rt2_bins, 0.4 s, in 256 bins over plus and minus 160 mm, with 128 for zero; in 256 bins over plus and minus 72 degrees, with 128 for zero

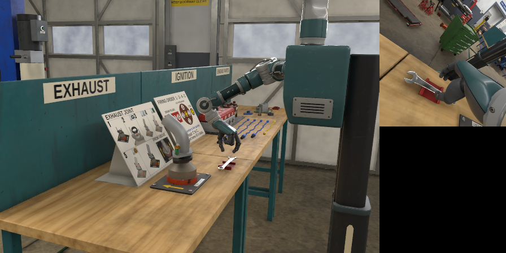R 387 -368 81, -5 0 -100, -100 0 5, 38, tips 15 20 124, 23 73 126, 6 74 125, -10 40 66, -21 39 59. Base. Camera -4 1110 491, 36 -91 -20, -93 -37 2

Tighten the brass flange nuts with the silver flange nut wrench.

0 130 128 128 128 128 128 154 128 128 128 128 128 128 128 128 128 128 128 128 128 128 128 128 128 128
